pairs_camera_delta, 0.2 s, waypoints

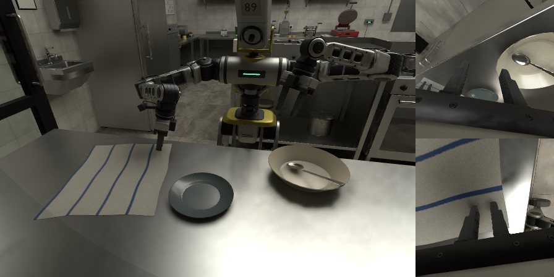R -181 26 862, -23 86 46, -3 -48 88, 20. L 269 -98 785, -30 90 30, 54 42 -72, 52. Camera 453, -1 -88 -48

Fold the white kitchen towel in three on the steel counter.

R: position x=+30 y=+0 z=+0 rotation rx=+0.1 ry=+5.0 rz=+2.8 | L: position x=-50 y=+9 z=+5 rotation rx=-0.4 ry=+0.2 rz=+0.9 grip=-1
